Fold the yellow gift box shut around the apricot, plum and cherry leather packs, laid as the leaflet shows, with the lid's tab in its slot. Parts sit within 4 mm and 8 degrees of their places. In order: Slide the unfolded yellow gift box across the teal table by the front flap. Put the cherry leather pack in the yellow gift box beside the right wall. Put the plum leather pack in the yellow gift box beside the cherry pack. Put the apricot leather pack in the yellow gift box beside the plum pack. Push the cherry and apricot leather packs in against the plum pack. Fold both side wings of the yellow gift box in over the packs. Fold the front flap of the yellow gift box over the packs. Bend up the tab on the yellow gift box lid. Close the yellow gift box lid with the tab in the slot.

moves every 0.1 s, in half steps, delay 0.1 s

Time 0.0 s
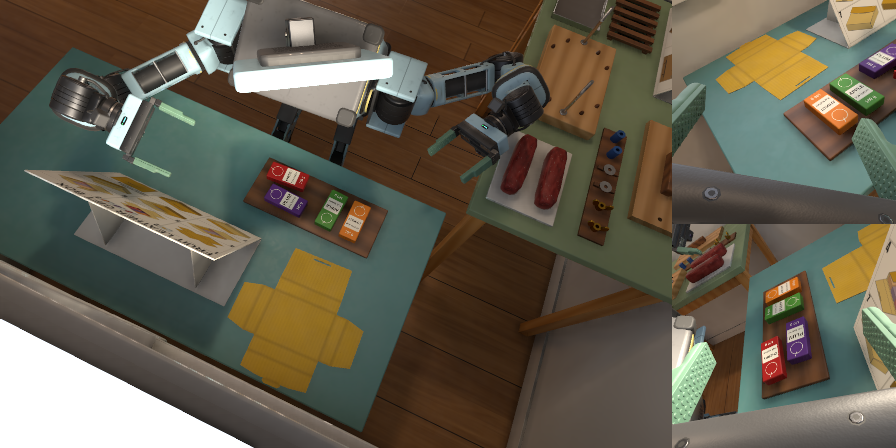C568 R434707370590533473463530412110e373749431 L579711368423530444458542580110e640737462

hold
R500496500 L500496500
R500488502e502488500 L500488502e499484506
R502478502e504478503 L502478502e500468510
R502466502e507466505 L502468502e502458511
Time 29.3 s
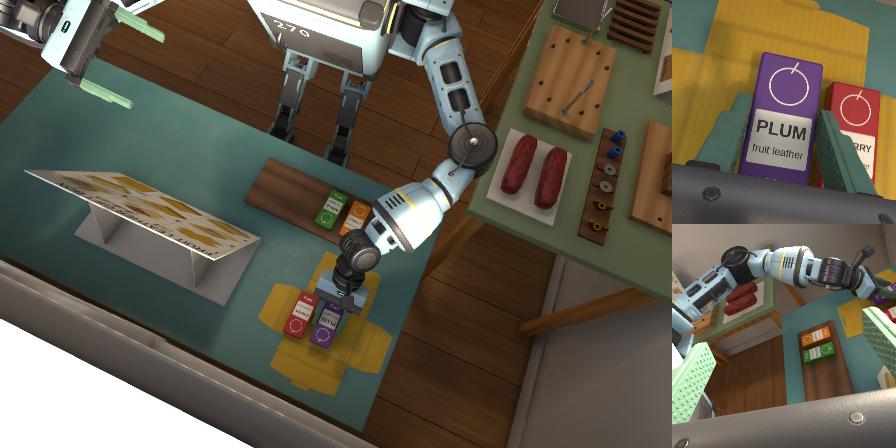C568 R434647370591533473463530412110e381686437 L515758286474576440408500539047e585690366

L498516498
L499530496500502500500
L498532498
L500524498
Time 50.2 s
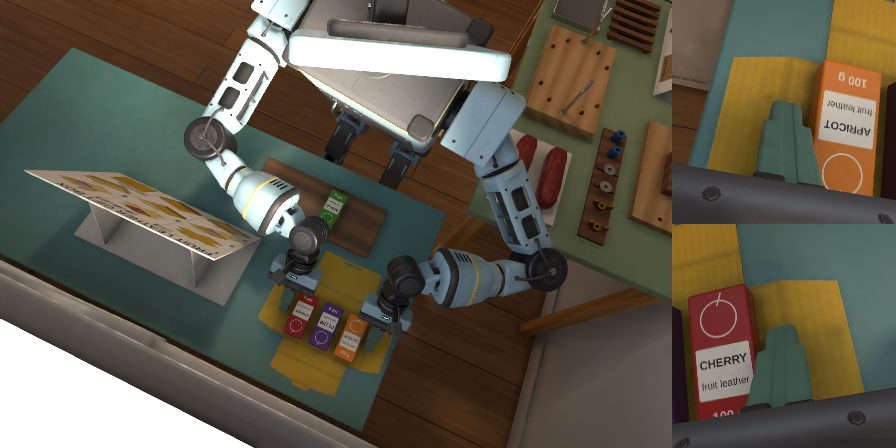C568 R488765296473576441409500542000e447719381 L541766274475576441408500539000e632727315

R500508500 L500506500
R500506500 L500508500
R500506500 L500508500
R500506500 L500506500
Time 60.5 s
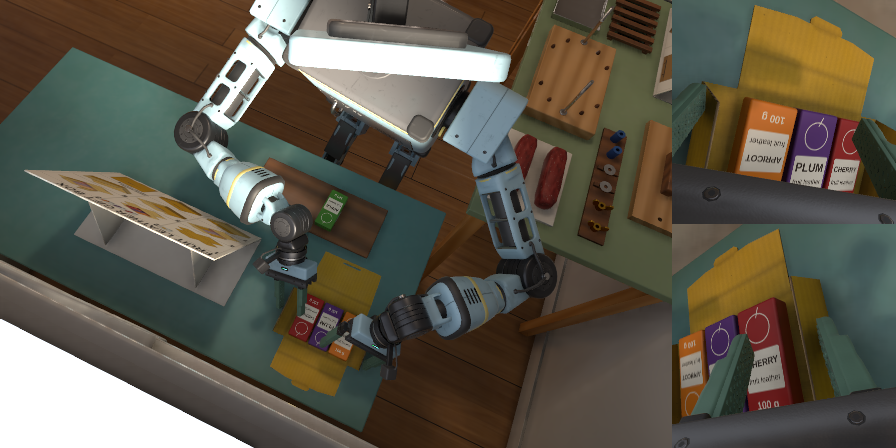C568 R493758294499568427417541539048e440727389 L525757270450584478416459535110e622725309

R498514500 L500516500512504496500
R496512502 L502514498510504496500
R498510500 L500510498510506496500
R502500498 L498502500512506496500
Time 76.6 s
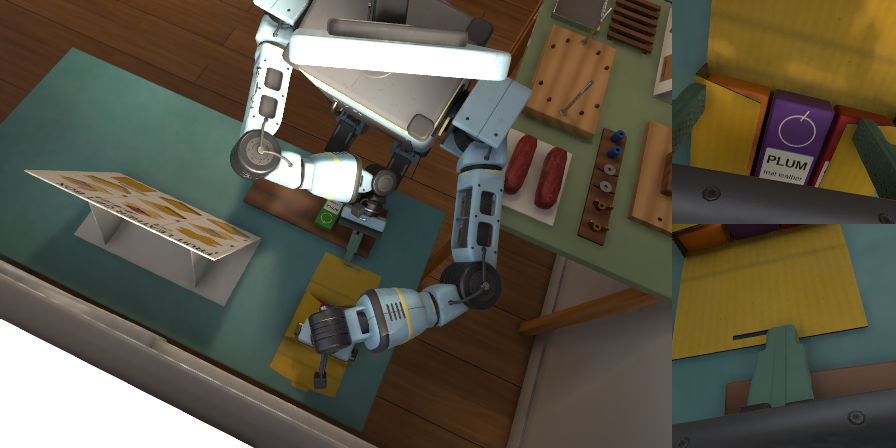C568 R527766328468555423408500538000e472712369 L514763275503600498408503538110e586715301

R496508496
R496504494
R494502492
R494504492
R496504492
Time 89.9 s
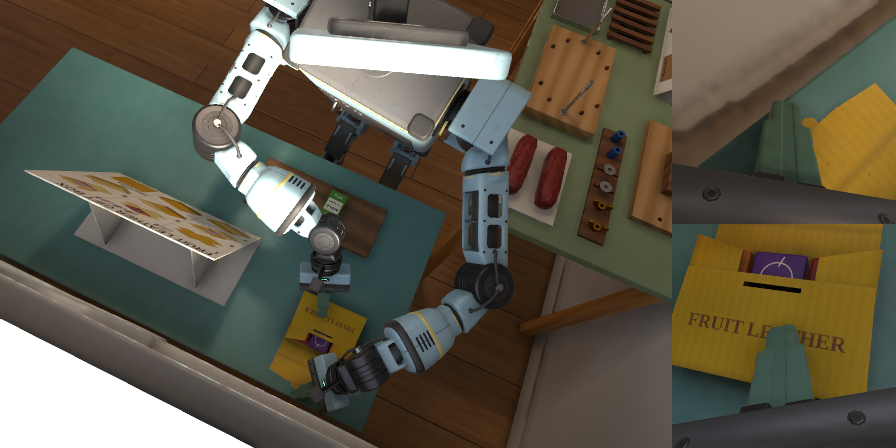C568 R511759292498577436400501504000e454698373 L498769250435573479472502596000e598724304

hold
L500504502502502498500
hold
hold
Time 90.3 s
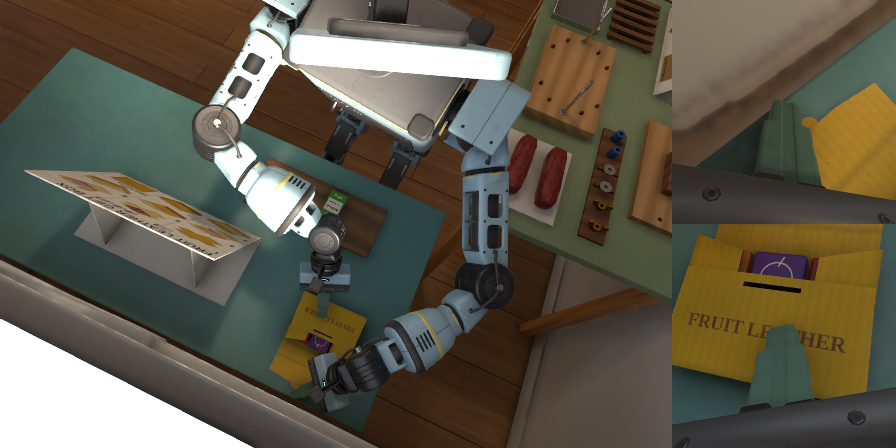C568 R511759292498577436400501504000e454698373 L498769250435573480472501596000e598724304

hold
L500502500
L500500502
L500496502
L500494502
L502494504
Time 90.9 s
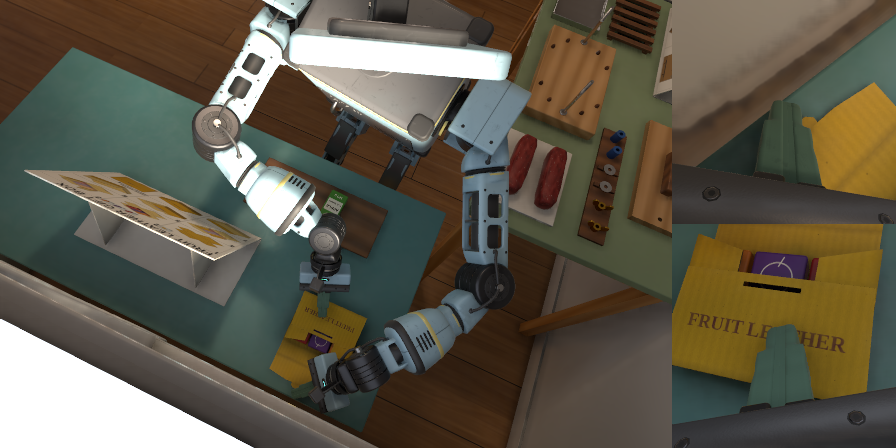C568 R511759292498577436400501504000e454698373 L498768250435573480472501596000e598724303

L502492504498500502500
L502492506496500502500
hold
hold
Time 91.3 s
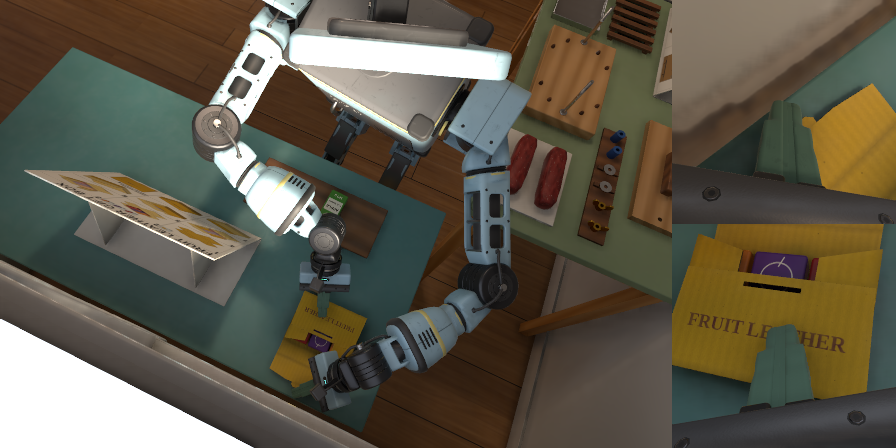C568 R511759292498577436400501504000e454698373 L498766250434572477471504596000e600723304

hold
L502500506
L502496508
L502496508
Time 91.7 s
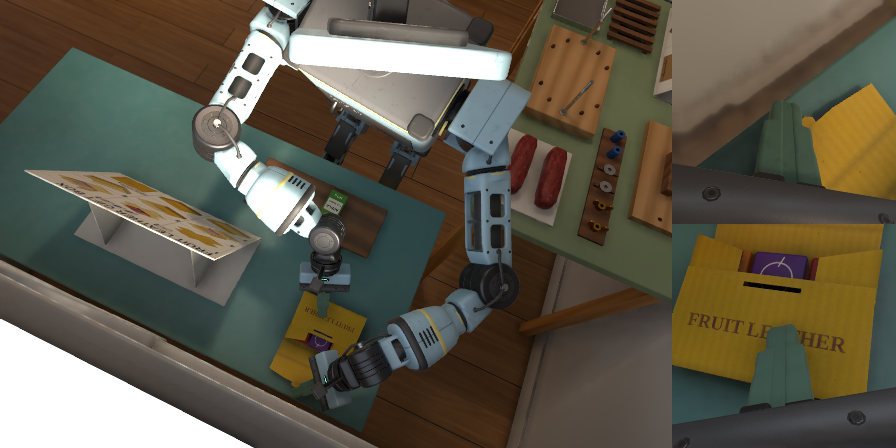C568 R511759292498577436400501504000e453698373 L499765250434572477471504596000e600723303

L504498510
L504500512504502498500
L502500510504504498500
L498502498496514500500
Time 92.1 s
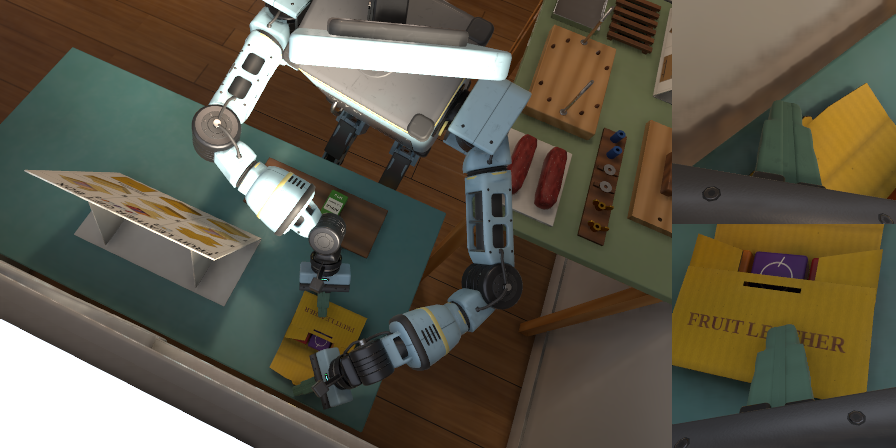C568 R511759292498577436400501504000e454698373 L499763252434572478471503596000e601722303

L492506488488526502500
L490514484486532502500
L490516482488532500500
L492520486494530498500
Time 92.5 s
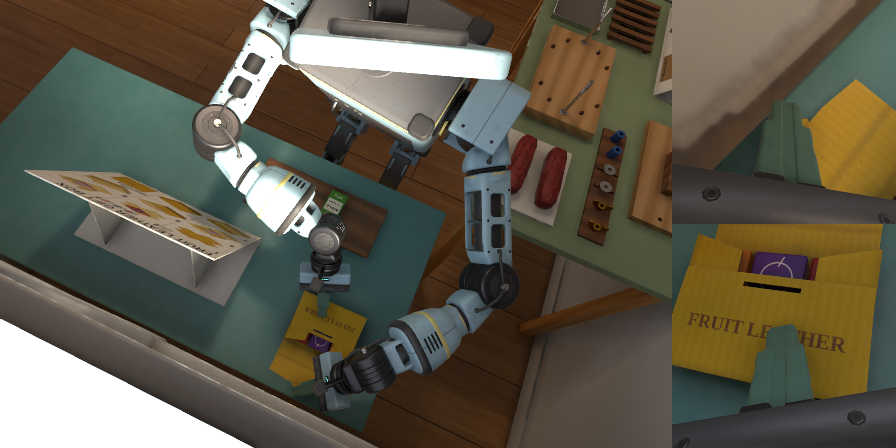C568 R511759292498577436400501504000e454698373 L498765250430570485490511599000e597724304

L494520492498530496500
L496518496498530494500
L498512500498530494500
L500508504498518498500
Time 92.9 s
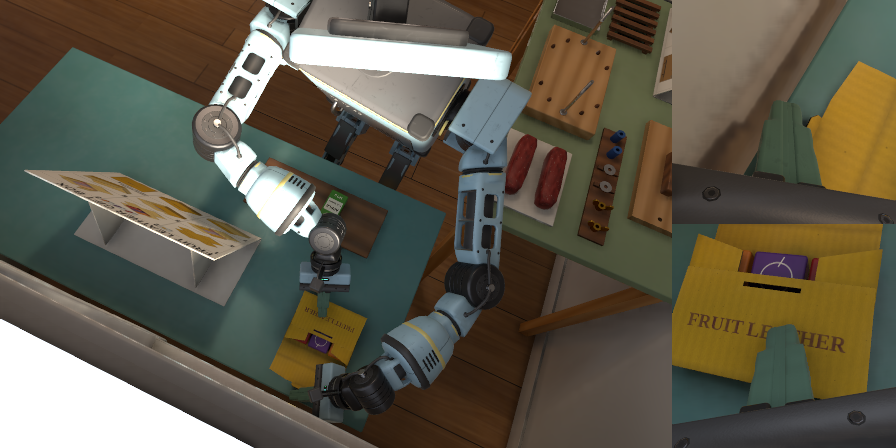C568 R511759292498577436400501504000e454698373 L497768249430571500513513598000e589723303

L500504504500506500500
L504504504
L502502502
L502502502502500498500
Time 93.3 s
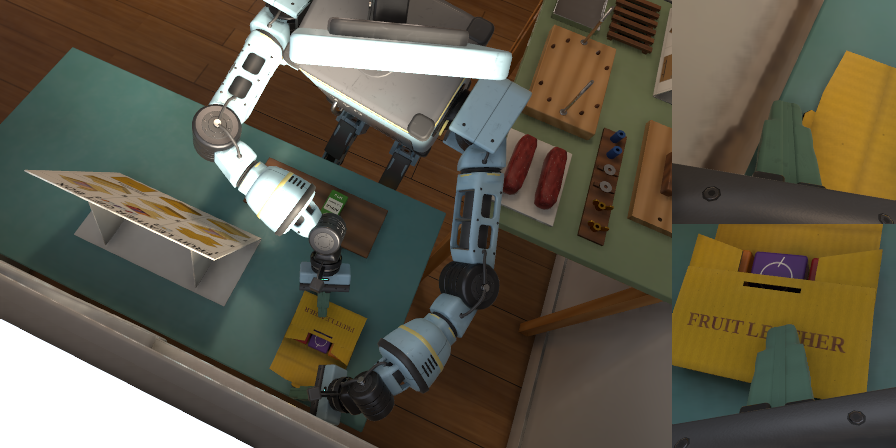C568 R511759292498577436400501504000e454698373 L497768251430571503518513597000e590723303

L500500504506500498500
L502500506508500498500
L502502506508500496500
L502504506510500496500
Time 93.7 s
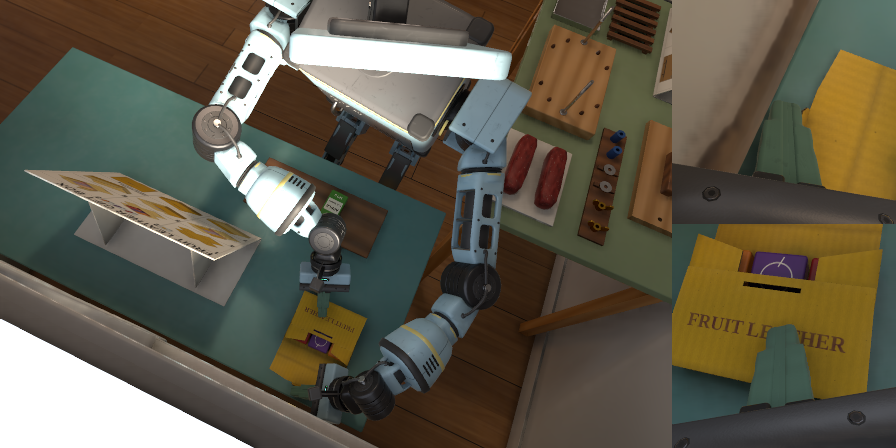C568 R511759292498577436400501504000e454698373 L498768252431572506518510598000e589723303

L502504506510500496500
L502504508512500496500
L502506508512500496500
L502506510
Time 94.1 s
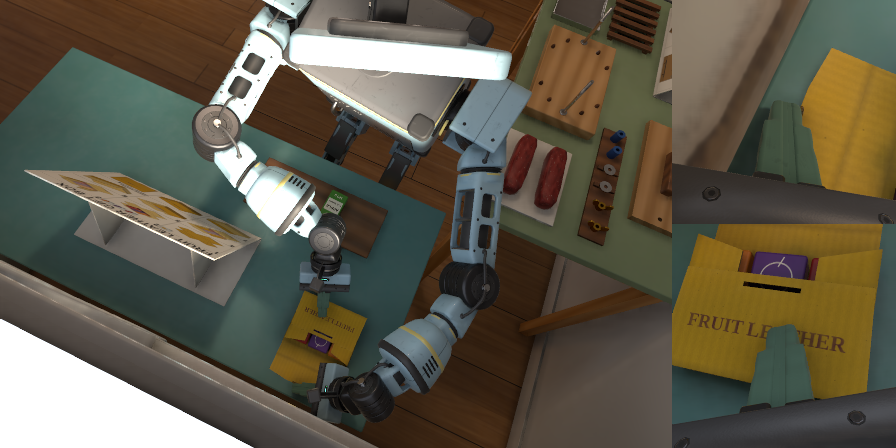C568 R511759292498577436400501504000e454698373 L498768253433574511518502598000e588722303

L502508510
L502510508
hold
L500502500
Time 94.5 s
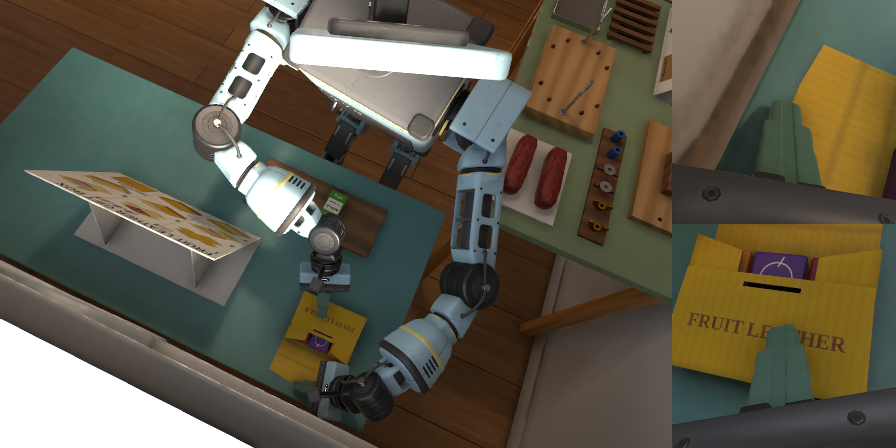C568 R511759292498577436400501504000e454698373 L499768255434574512518500598000e589722303

L500494500
L500488498
L500486496500502498514
L500488496496512496508
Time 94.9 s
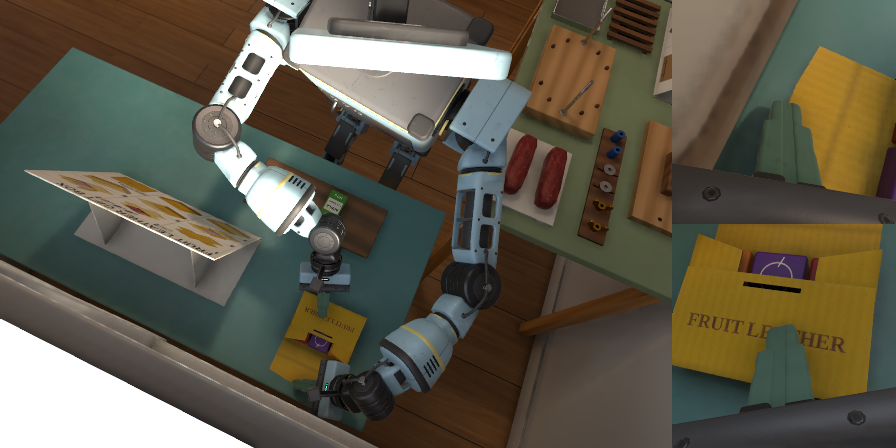C568 R511759292498577436400501504000e454698373 L499766255434574512519500598000e589721303

L502492498490522494515
L502498496488522492500
L502502494490518494500
L498504494496512496500
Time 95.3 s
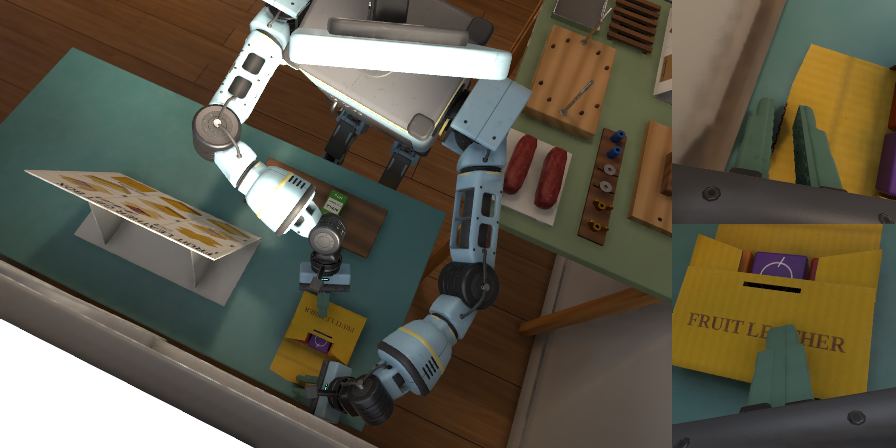C568 R511759292498577436400501504000e454698373 L500764255438577516531505595018e586719302

L498504496
L498502498500500500500
L500504498
hold
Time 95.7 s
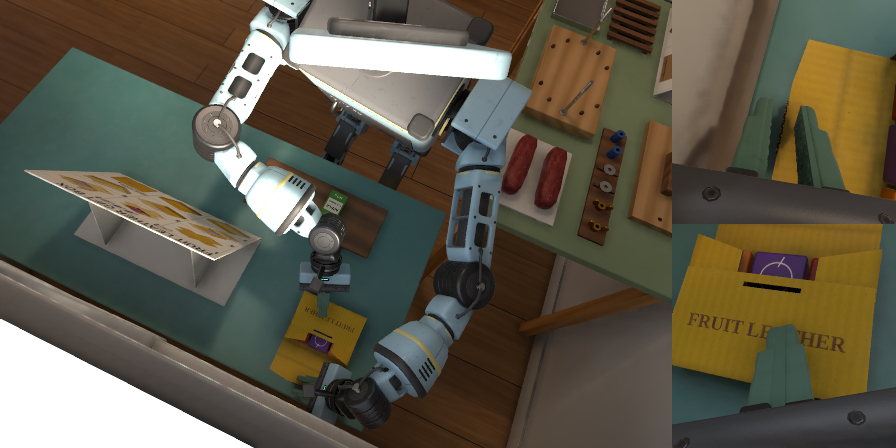C568 R511759292498577436400501504000e454698373 L499764255440578517536507593018e584718302

hold
hold
L498512498
L498520498
L500520498
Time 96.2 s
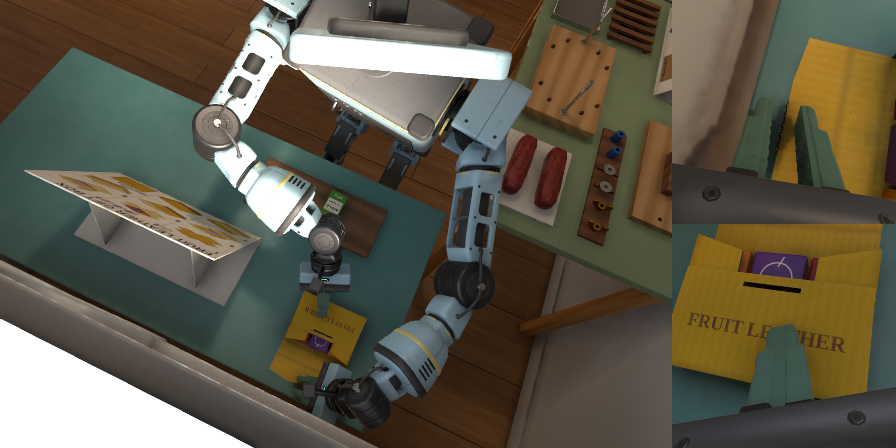C568 R511759292498577436400501504000e454698373 L499766255440578517535507593018e584719302

L500514496500500500494
L498510496
L498506498500500500488
hold
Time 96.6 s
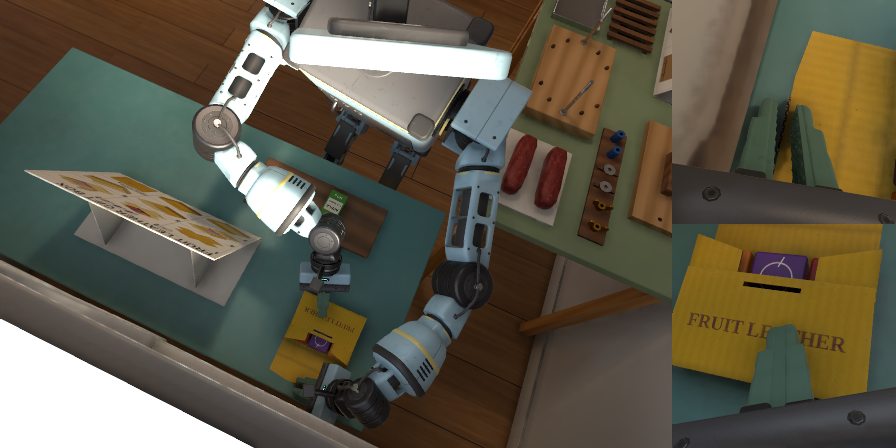C568 R511759292498577436400501504000e454698373 L499768255440578517536507593006e583719302

hold
hold
hold
L498498494
L500492494498498500500
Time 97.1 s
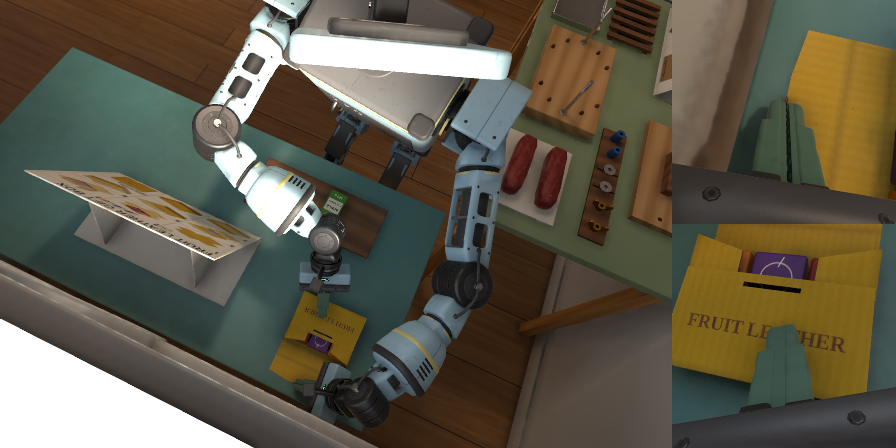C568 R511759292498577436400501504000e454698373 L499768255440578518536507593001e583719302

L500484496486498506500
L500480500474498511500
L502474504468498515500
L504472506468498515500
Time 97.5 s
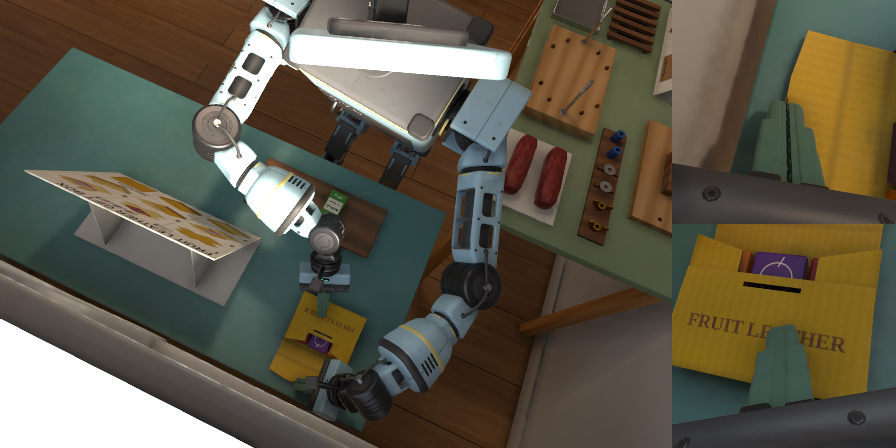C568 R511759292498577436400501504000e453698373 L500765255438577510536517592001e590720302

L504476510470498515500
L504480510472498513500
L502486508482500510500e538498503
L500494504490500506500
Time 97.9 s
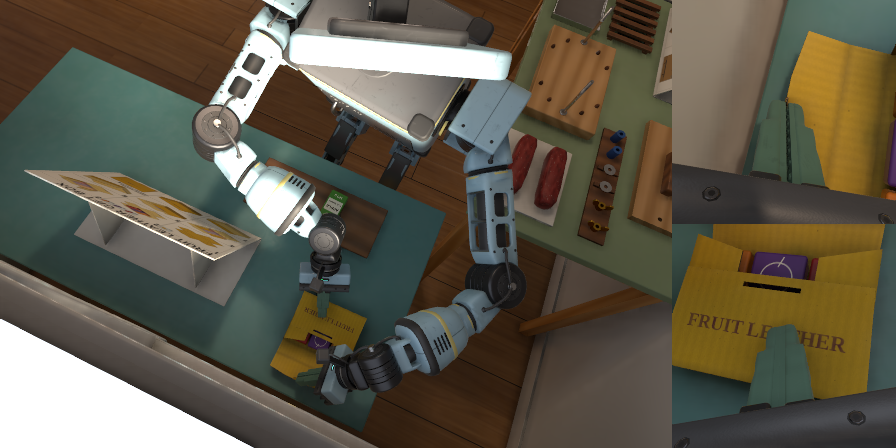C568 R511759292498577436400501504000e453698373 L501759258429570490532544584001e606721303

L500498502
L500500500500500502515
hold
L500502496504498500508
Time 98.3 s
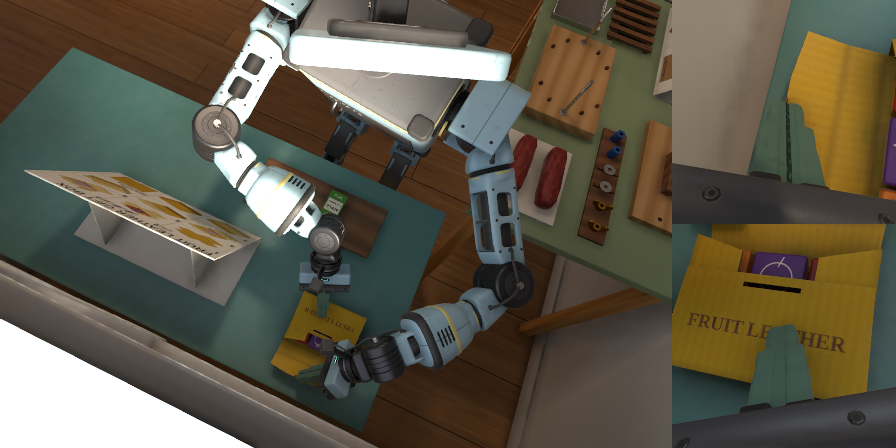C568 R511759292498577436400501504000e453698373 L501758258428568488531547582010e607721303

L504504484514494498500
L505506470526488497487
L511508458536482495500
L515512452542480493500
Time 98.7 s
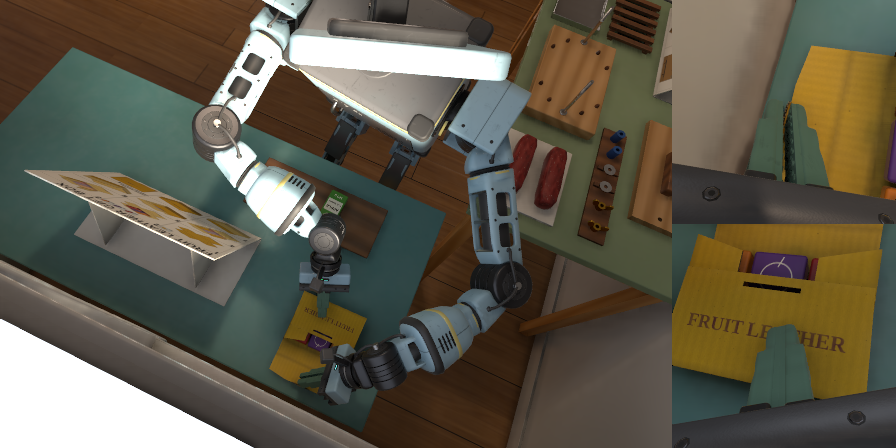C568 R511759292498577436400501504000e453698373 L502759254430571493527535590000e602720302

L519526458534484495500
L521540469520492497500
L518542486510496498500
L510534496
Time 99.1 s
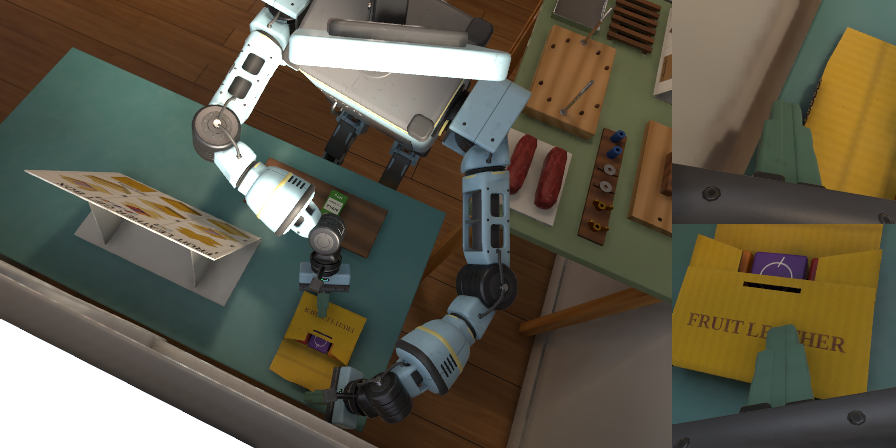C568 R511759292498577436400501504000e453698373 L506763248432573502519515597000e596720302

L504520498
hold
hold
L500504498
hold
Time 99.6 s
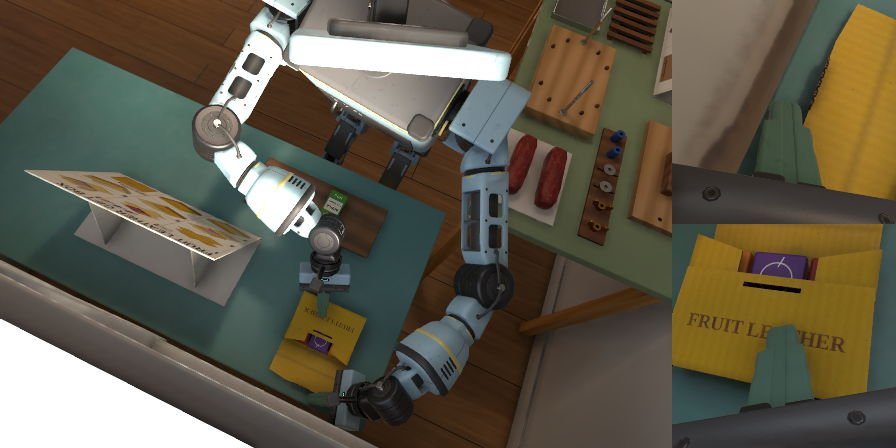C568 R511759292498577436400501504000e453698373 L507767247432574502518514597000e596722303

hold
L500506500504500498500
L500508504508500496500
L500504506508500498500
L502496506506500498500
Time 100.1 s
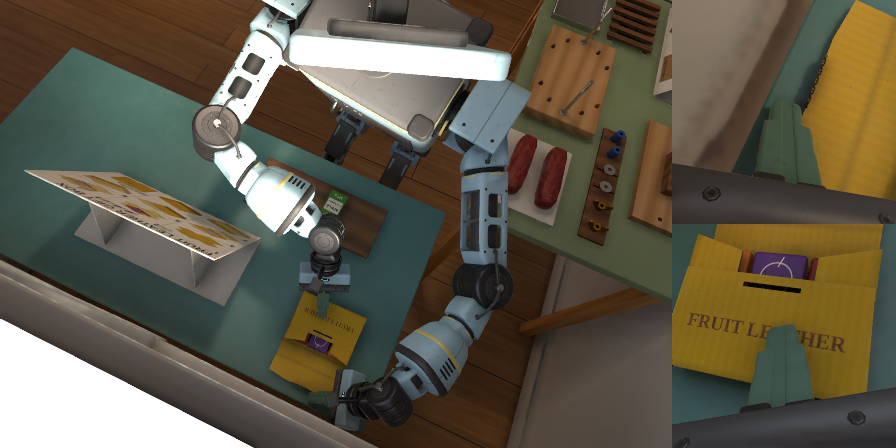C568 R511759292498577436400501504000e453698373 L507768248434575505518510598000e596721302

L502488504506500498500
L504484506508502496500
L504478510510502496500
L506472514512500494500
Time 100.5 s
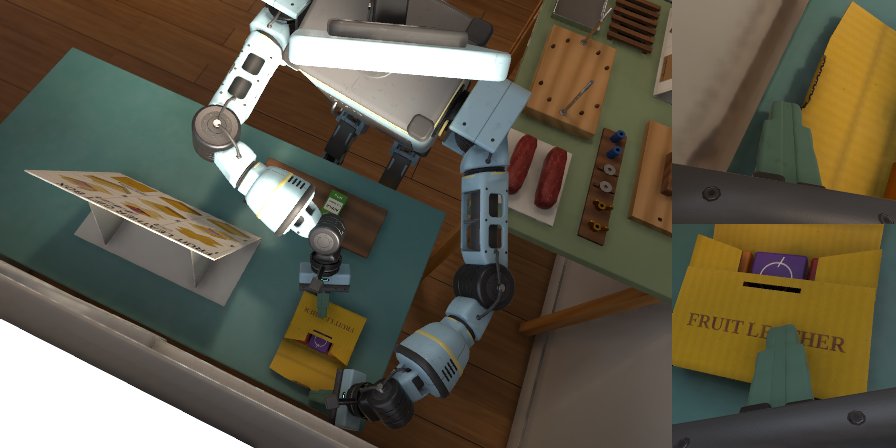C568 R511759292498577436400501504000e453698373 L508764250435575509519505598000e595719302

L509468520510500496500
L511468526
L515470534
L517474540
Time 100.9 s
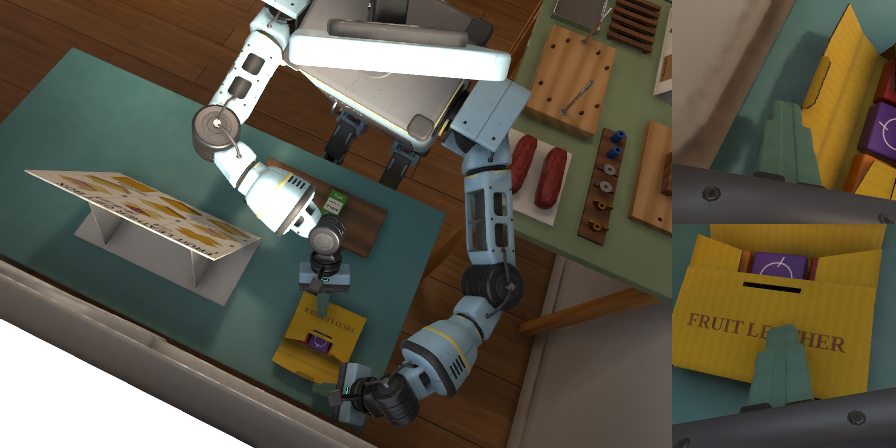C568 R511759292498577436400501504000e453698373 L510757253436576511518501598000e599717301

L519482546
L519490548
L519500548504502498500
L517504544
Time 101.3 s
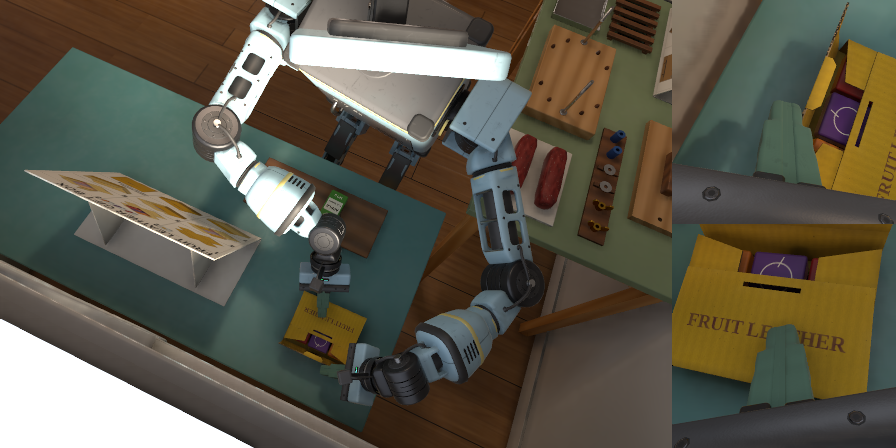C568 R511759292498577436400501504000e453698373 L514752263436576511518501598000e609716302

L515510540
L513514534
L511516526
L508518518
